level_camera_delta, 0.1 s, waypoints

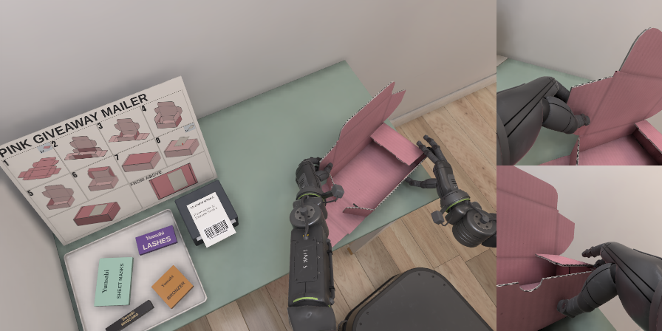R 419 898 405, -54 62 56, 21 -55 81, 81, tips 16 3 104, 19 99 100, 3 117 96, -9 84 98, -23 87 86. L 185 843 386, 69 50 53, 63 -5 -78, 0, tips 13 -33 104, 18 -43 106, 4 -43 105, -11 -41 102, -23 -41 92. Base. Camera 1738, 0 91 41, 100 0 0

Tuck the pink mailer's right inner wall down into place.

R500500506489490496500t502503500i500499500m500499500r501497500l499501500 L503506501500500499500t498465478i497527483m500503499r502507497l500500500 B500500500
